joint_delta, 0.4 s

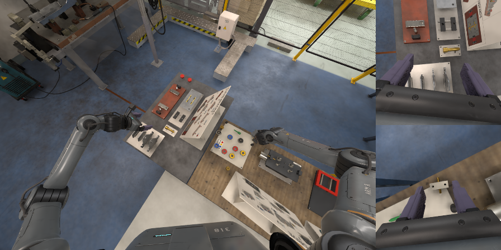R joints 51 59 -103 78 -29 -34 -25, 428 -518 53, 27 -34 -90, -79 -61 0, 54. L joints 24 45 -28 99 -66 -25 -127, 524 229 250, 37 -41 -84, -77 -64 -3, 94. Torso joints 682. Camera 216 -4 931, 36 -3 -93, -8 -100 0

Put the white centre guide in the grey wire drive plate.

R493487498479509503495500 L500500500500500501500500
